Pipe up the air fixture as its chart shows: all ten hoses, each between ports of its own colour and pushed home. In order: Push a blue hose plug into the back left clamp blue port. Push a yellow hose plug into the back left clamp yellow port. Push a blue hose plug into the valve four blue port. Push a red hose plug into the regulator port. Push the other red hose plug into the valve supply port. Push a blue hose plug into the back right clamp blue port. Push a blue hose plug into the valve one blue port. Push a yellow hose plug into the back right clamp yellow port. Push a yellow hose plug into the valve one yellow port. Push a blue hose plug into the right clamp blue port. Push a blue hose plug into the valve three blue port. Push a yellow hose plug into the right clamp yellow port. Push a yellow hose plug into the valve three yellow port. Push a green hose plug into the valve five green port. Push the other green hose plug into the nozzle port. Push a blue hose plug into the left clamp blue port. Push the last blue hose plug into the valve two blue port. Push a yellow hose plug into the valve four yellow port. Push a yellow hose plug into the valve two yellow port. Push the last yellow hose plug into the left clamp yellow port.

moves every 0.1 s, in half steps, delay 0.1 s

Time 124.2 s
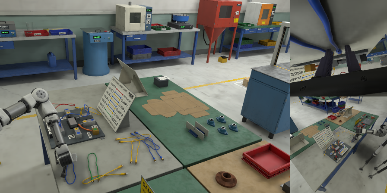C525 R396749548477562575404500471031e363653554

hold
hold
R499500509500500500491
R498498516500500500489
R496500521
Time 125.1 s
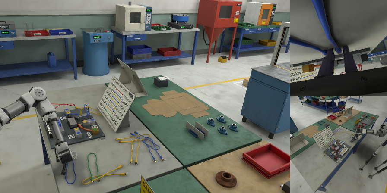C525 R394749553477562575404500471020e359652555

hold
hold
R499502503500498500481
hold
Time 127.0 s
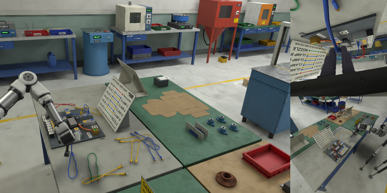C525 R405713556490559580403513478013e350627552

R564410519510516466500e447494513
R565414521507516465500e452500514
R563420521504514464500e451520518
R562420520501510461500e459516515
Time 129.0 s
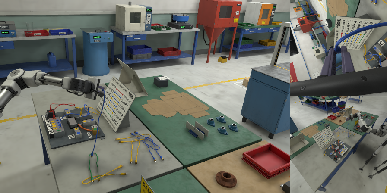C525 R448642571537545581488589456013e342628554

R521482509486482467500e522516502
R520494511486482467500e522520502
R520500511485480469500
R518510512484478472500
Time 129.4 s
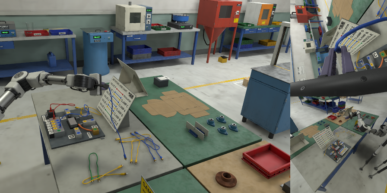C525 R452639573537545582515584448013e347631555

R518516512483476475500
R514522514484474476500
R511526515484472476500
R509530516484472478500
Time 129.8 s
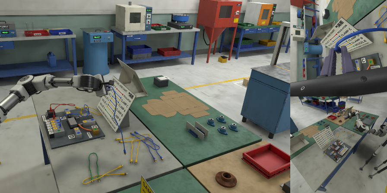C525 R455643576530548582539573443013e354637554

R509532516483472479500
R507534517483470481500
R503534518485470480500e527522493
R501536517485470480500e524520495
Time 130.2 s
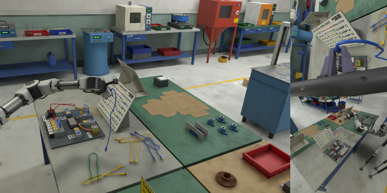C525 R456651580519554582562558447013e360642553

R497538519487470479500
R495538519487468479500
R491542521488468481500
R485542528488468481500
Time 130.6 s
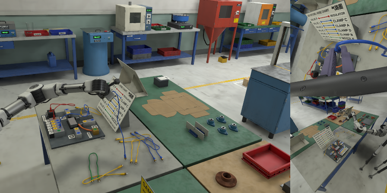C525 R455658583510559580578545457013e364648553

R482546536489468479500
R480550545489468479500
R478556552490468480500e493532505
R476562557490468482500
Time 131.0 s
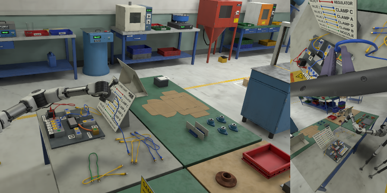C525 R451668592501564576592530473013e364655553

R474564563490468482500
R471564566490466482500
R469566571490466482500
R466566575493466483500e496528502
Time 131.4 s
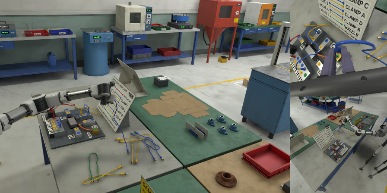C525 R445682605492570571598517495013e363663554

R463564578493466483500e498522501
R452560578494464485500e494520500
R443558578494464485500
R435554579495466487500
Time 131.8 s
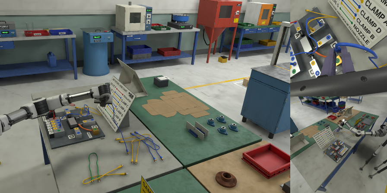C525 R434696623481575563597506522013e363667554

R431552578495468489500
R429552575496472491500
R432556571496476491500
R443568567498484494500
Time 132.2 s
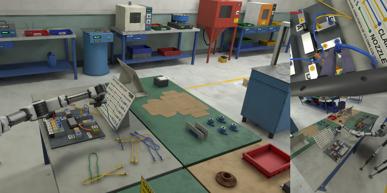C525 R422705636475578557592501538013e361671554

R458580561498490496500
R472596546
R483600533
R494586518
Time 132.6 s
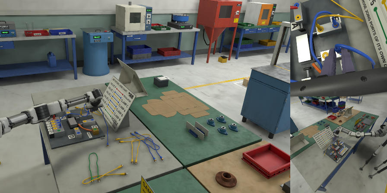C525 R414726647474579555590500543013e364676552

R502558506
R504530498
hold
hold
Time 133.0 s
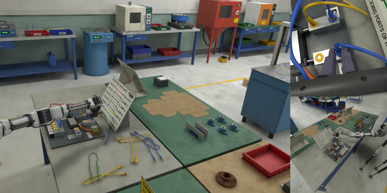C525 R414732647474579556591500542013e366679550

hold
R504502498
R507504497
R506506498
R502506499
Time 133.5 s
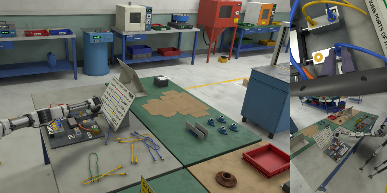C525 R415732646474579556591500542013e368679550

R500508500
R501508497
R501510497
R500510500
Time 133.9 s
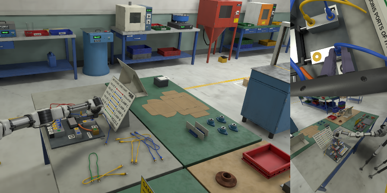C525 R415734646474579556591500542013e368679549

R500512500
R500516500
R502520499
R502524499
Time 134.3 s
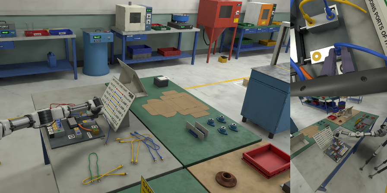C525 R415734646474578557590500543013e369679549

R502528499
R500532500
R500534500
R499536498
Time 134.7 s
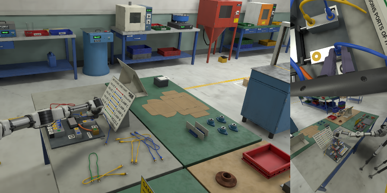C525 R415734647473577558590500543013e370679548

hold
hold
hold
R505512496
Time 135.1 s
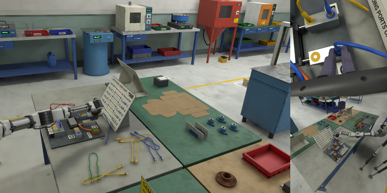C525 R415736647473578557590500543013e369680548

R505506496
R505502496
R505498496
R505496496
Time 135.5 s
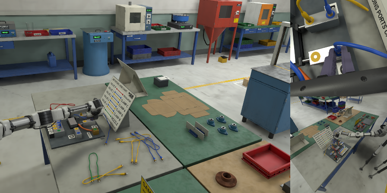C525 R415736647473578556590500543013e369680549

hold
hold
R507498497
R507500497500500500515
R507500497499500498513
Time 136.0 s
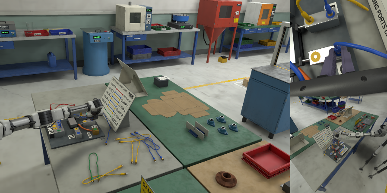C525 R415736647473578556590500543013e370680548

hold
hold
hold
hold
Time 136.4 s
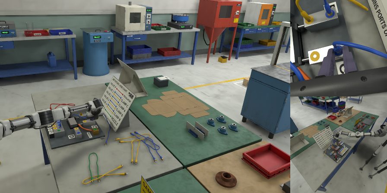C525 R416736646474579556590500543026e370680548

R499498498500500500500
R503488492
R506478484
R510462478
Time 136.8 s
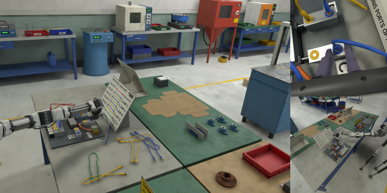C525 R416734645474579556590500543026e367681549

R511452474e471490519
R513444473
R512442471
R513442473
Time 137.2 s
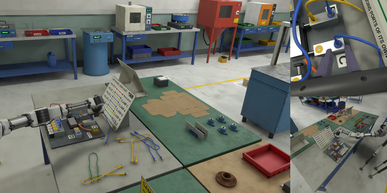C525 R419725640474579556590499543026e362679553

R510444476
R508454482
R506468489
R504482494
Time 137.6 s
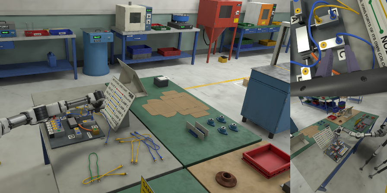C525 R421714635474579556590499543026e361676554

hold
hold
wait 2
R499500498 B500501500
R500500496 B501503500
